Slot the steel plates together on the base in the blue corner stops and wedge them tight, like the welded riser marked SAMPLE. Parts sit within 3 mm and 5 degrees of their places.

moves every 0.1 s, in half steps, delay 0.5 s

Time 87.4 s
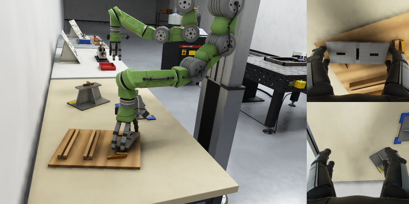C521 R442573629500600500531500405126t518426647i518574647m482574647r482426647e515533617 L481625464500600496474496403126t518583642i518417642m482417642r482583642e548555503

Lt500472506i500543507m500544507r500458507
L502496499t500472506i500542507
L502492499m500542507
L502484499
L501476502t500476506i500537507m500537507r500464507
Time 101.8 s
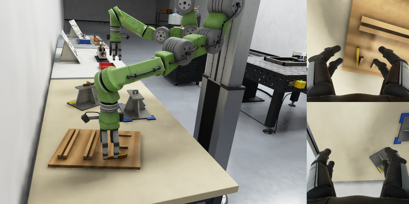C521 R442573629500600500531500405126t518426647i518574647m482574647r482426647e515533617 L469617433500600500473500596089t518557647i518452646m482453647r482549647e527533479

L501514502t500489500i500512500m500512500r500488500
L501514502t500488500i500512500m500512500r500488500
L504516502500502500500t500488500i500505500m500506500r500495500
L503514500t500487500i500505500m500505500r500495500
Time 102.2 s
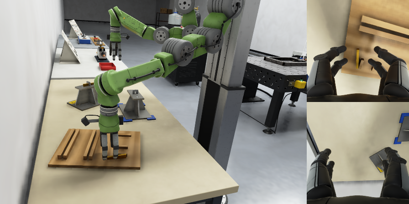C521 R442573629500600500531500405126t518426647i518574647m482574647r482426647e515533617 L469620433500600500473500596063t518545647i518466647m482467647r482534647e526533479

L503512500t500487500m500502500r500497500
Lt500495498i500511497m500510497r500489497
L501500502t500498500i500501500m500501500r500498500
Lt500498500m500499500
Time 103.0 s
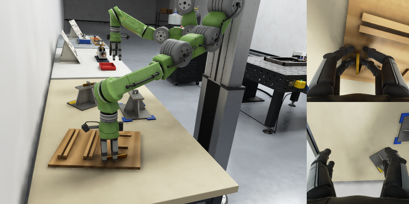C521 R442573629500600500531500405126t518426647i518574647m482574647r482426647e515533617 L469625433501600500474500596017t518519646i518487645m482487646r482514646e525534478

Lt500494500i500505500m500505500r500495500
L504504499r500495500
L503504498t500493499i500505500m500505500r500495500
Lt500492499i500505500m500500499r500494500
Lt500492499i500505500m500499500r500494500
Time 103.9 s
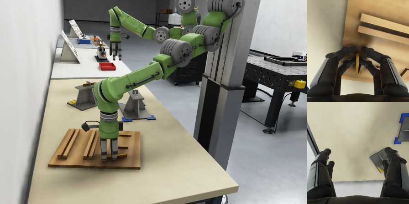C521 R442573630500600500531500405126t518426647i518574647m482574647r482426647e515533617 L468625433500600501474499597009t518513648i518489647m482488647r482511647e525534478

L518504481t500489495i500516492m500517493r500480491
L520502484
L522502486r500481492
L521502488
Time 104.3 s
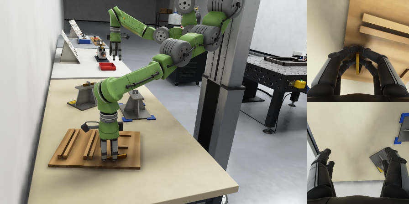C521 R442573630500600500531500405126t518426647i518574647m482574647r482426647e515533617 L469625432500600501474499596000t518507647i518493647m482488646r482511647e524534477

L518502494
L513502497
L510504500
hold
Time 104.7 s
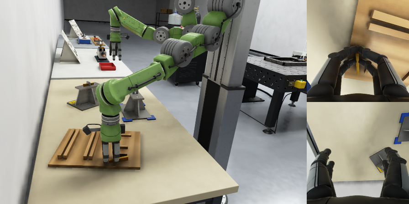C521 R442573629500600500531500405126t518426647i518574647m482574647r482426647e515533617 L471625428500600501473499596000t518505646i518494645m482490646r482509646e525534475

hold
hold
hold
L506502501t500492496i500512494m500514494r500484493
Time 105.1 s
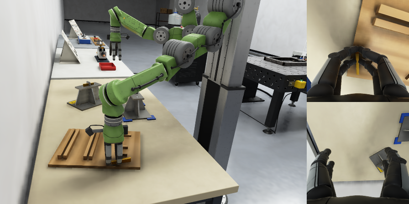C521 R442573629500600500531500405126t518426647i518574647m482574647r482426647e515533617 L473625427500600500473500596000t518505646i518495645m482490646r482508647e527534475

L506500501t500500499i500503498m500506497r500494497
L506498501t500509500i500492500m500496499r500505499
L507496502t500511501i500488501m500493500r500509500
L515494506500496500500m500493501r500509500
L529494511500492500500
L545494515m500498500r500502500
L556496517
L560498519500498500500
L555500518
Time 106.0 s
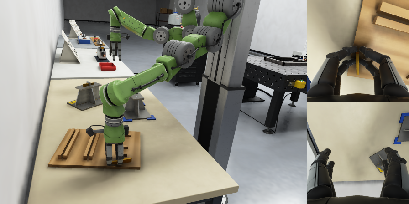C521 R442573629500600500531500405126t518426647i518574647m482574647r482426647e515533617 L474625427500600500474500596008t518513646i518489645m482487646r482512646e528535475

L540500512
L525500509
L511500504
hold
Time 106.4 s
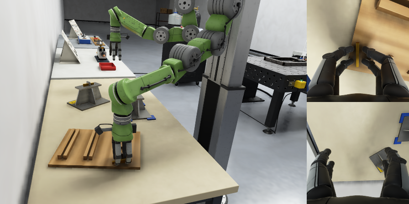C521 R442573629500600500531500405126t518426647i518574647m482574647r482426647e515533617 L482624429500600500470500595019t518517647i518483646m482482646r482518646e536539480

hold
hold
hold
L506500501t500494499i500505500m500504500r500496500
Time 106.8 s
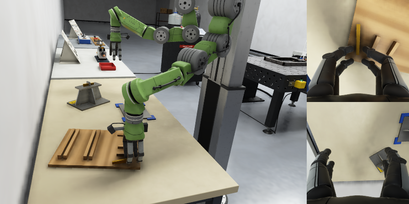C521 R443572629500600500531500405126t518426647i518574647m482574647r482426647e515533617 L490624432500600500469500595019t518517647i518483646m482482646r482518646e543543485

Lt500494499
L506500501t500495500r500496500
Lt500496500i500505500m500504500r500496500
Lt500496500i500505500m500504500r500496500
Lt500498500i500505500m500504500r500496500
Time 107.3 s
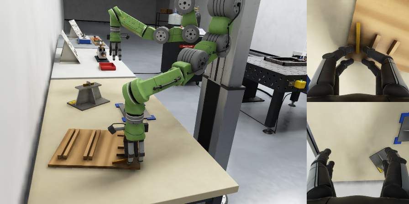C521 R442573629500600500531500405126t518426647i518574647m482574647r482426647e515533617 L491624432500600500469500595019t518517647i518483646m482482646r482518646e543543485

L501496502t500501500i500500499m500504500r500495500
L501492502i500499499m500504500r500495500
L503484500m500504500r500495500
L503478500m500504500r500496500
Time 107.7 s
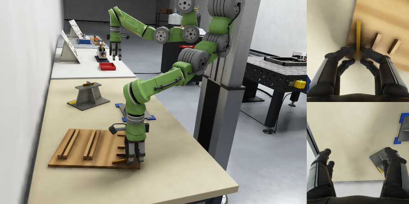C521 R442573629500600500531500405126t518426647i518574647m482574647r482426647e515533617 L491625432500600500469500595007t518511646i518488646m482486646r482513646e543543486

L503478500t500495498i500505498m500505498r500495498
L501482502t500486493i500519491m500519490r500481489
Lt500499500i500501501m500502500r500498500
Lt500499502i500500503m500502501
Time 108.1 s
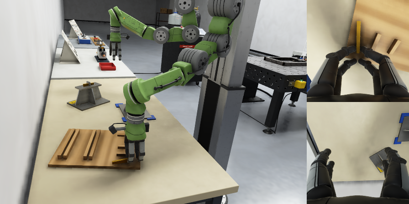C521 R442573629500600500531500405126t518426647i518574647m482574647r482426647e515533617 L491624432500600500469500595007t518511647i518488647m482491646r482508647e543543486

hold
Lt500497500i500504500
Li500504498m500506497r500493497
L503500500t500501499i500501498m500502498r500497498
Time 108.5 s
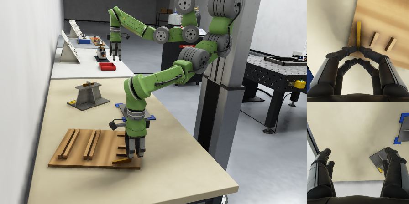C521 R442573629500600500531500405126t518426647i518574647m482574647r482426647e515533617 L492620432500600500469500595000t518506645i518493644m482494646r482505646e544542486

L500504500t500506500i500495500m500495499r500505499
L500512500t500509500i500491500m500491499r500510499
L501518502t500508501m500491500
L504520502t500505500
L503516500r500503500
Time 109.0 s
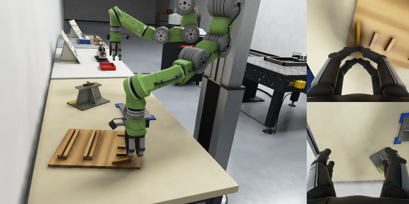C521 R442573629500600500531500405126t518426647i518574647m482574647r482426647e515533617 L491620432500600500469500595000t518506647i518493647m482493648r482506648e544541486

L503510500
L501506502
hold
hold
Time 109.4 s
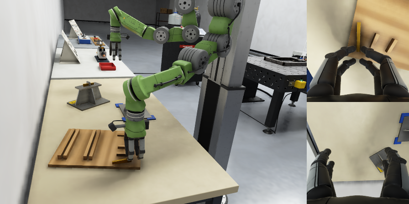C521 R442573629500600500531500405126t518426647i518574647m482574647r482426647e515533617 L491622432500600501469500595013t518514647i518486646m482486646r482513646e543542486

hold
Lt500495500i500505500m500505500r500496500
hold
Lt500495500m500505500r500496500
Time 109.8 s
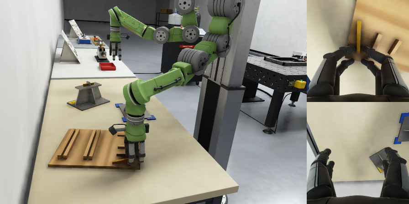C521 R442573629500600500531500405126t518426647i518574647m482574647r482426647e515533617 L491625432500600501469500595017t518516647i518484646m482484647r482516646e543543485

Lt500495500i500505500m500506500r500495500
Lt500495500i500505500m500506500
Lt500501500i500501500m500506500r500495500
Lt500501499i500500499m500505499r500495500
Li500500499r500495500
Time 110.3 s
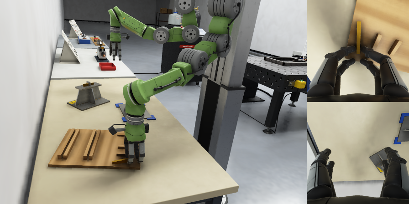C521 R442573629500600500531500405126t518426647i518574647m482574647r482426647e515533617 L491625432500600500469500595009t518512647i518488647m482487647r482513646e543543485

Lt500492497i500510496m500508496r500493496
Lt500483493i500523489m500521488r500480489
Lt500475487i500534479m500532478r500470479
Lt500474486i500536477m500534477r500468478
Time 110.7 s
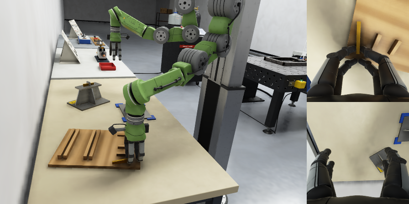C521 R442573629500600500531500405126t518426647i518574647m482574647r482426647e515533617 L491625432500600500469500595006t518511647i518489647m482493647r482508647e543543485

hold
L503496500t500476486
L503492500m500532478
L501486502
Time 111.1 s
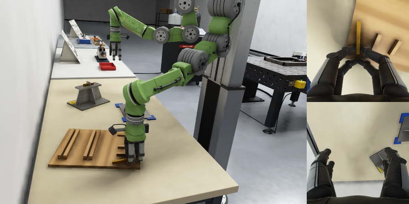C521 R442573629500600500531500405126t518426647i518574647m482574647r482426647e515533617 L491625432500600500469500595003t518509646i518491646m482495646r482506646e543543485

L501478502
L501478502
L503480500
L503486500
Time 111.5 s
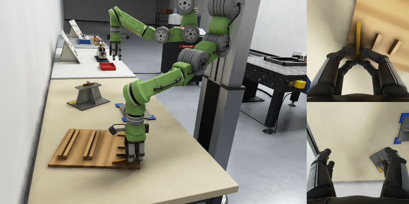C521 R442573629500600500531500405126t518426647i518574647m482574647r482426647e515533617 L491625432500600500469500595002t518508646i518491646m482496645r482505645e543543485

hold
hold
hold
L500484513500494500500
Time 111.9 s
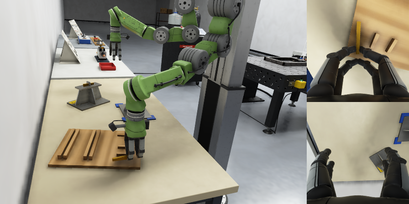C521 R442573629500600500531500405126t518426647i518574647m482574647r482426647e515533617 L491621432500600500469500595002t518508646i518491646m482496645r482505645e544542486

L497468528500486500500
L495448545498478501500
L493432559498470501500
L493420572500462500500
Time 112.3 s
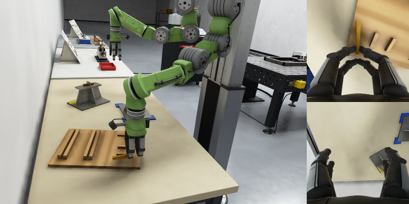C521 R442573629500600500531500405126t518426647i518574647m482574647r482426647e515533617 L491620432500600500469500595002t518508646i518491646m482496645r482505645e544542486

L490418581502460499500
L488424588502458499500
L486432595500456500500
L486446602500454500500
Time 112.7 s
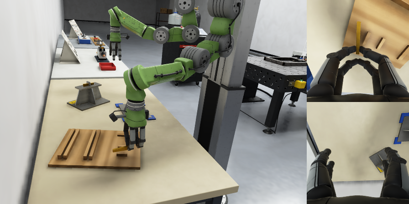C521 R442573629500600500531500405126t518426647i518574647m482574647r482426647e515533617 L490613438500600500459500591002t518508646i518491646m482496645r482505645e546541490

L485458611502454499500
L483474615502456499500
L483486618502456499500
L483494618503458500500
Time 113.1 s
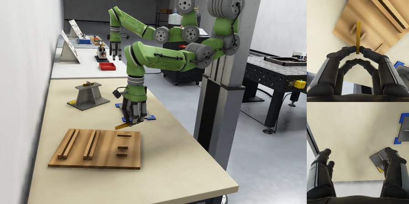C521 R442573630500600500531500405126t518426647i518574647m482574647r482426647e515533617 L488596455499600499434501575002t518508646i518491646m482496645r482505645e550539500

L483498618501458502500
L486502618500458500500
L486502618502458499500
L483500618503458500500
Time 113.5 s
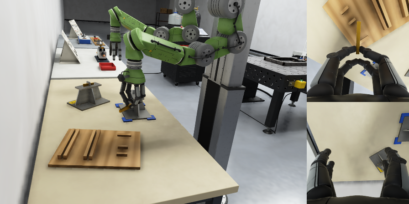C521 R442573630500600500531500405126t518426647i518574647m482574647r482426647e515533617 L484589477500600498414501551002t518508646i518491646m482496645r482505645e554539508

L483500618501458502500
L483500618500460500500
L483500618501460502500
L485498616501458502500
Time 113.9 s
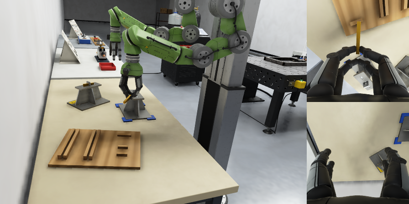C521 R442573630500600500531500405126t518426647i518574647m482574647r482426647e515533617 L481589502500600497403501523002t518508646i518491646m482496645r482505645e555542514

L485498616501458502500
L485498616501460502500
L485500616501460502500
L485502616501458502500e457494549
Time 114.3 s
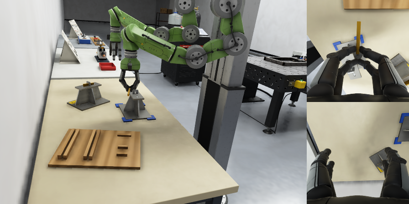C521 R442573630500600500531500405126t518426647i518574647m482574647r482426647e515533617 L477589526501600497400501493002t518508646i518491646m482496645r482505645e552544520

L486510605501460502500
L493532566503472500500
L503552523503486500500
L506550495
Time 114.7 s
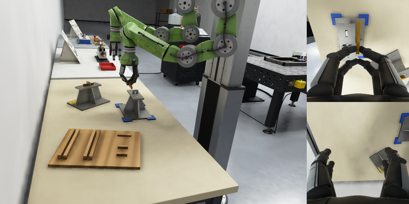C521 R442573630500600500531500405126t518426647i518574647m482574647r482426647e515533617 L473589550501600496407500464002t518508646i518491646m482496645r482505645e544545527

L506534488
L504516492
hold
hold
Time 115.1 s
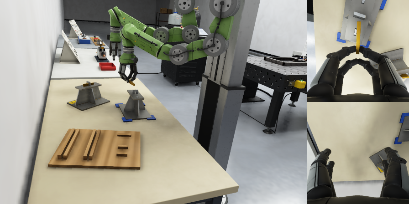C521 R442573630500600500531500405126t518426647i518574647m482574647r482426647e515533617 L471594568502600497418500443002t518508646i518491646m482496645r482505645e537545536

hold
hold
hold
hold
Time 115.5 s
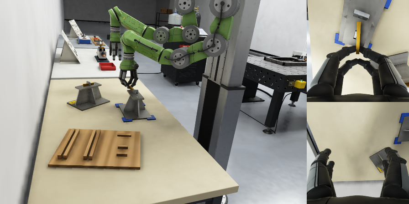C521 R442573629500600500531500405126t518426647i518574647m482574647r482426647e515533617 L471600567502600498418500443002t518508646i518491646m482496645r482505645e539549535

L503498498
hold
L502498496
hold
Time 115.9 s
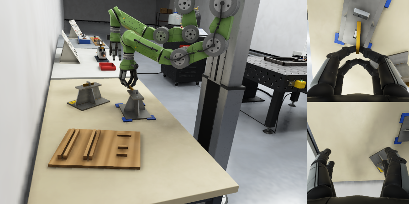C521 R442573630500600500531500405126t518426647i518574647m482574647r482426647e515533617 L471600567502600497418500443002t518508646i518491646m482496645r482505645e539550535

hold
L503498498
hold
hold
hold
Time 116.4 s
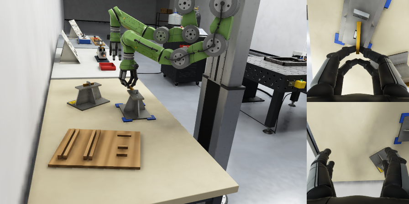C521 R442573630500600500531500405126t518426647i518574647m482574647r482426647e515533617 L471600567502600498418500443002t518508646i518491646m482496645r482505645e539550535

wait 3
L505504496497498500500
L508508494
L508506494
L507502492
L505500493
L503500495
L501498494
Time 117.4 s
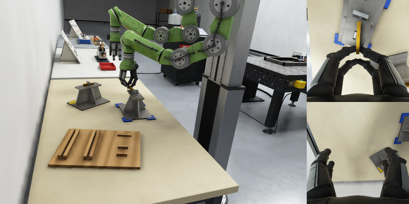C521 R442573630500600500531500405126t518426647i518574647m482574647r482426647e515533617 L471600566502600497418500442002t518508646i518491646m482496645r482505645e539550535

L499498496
L498498497
L500498497500502500500
L508498501500512500500
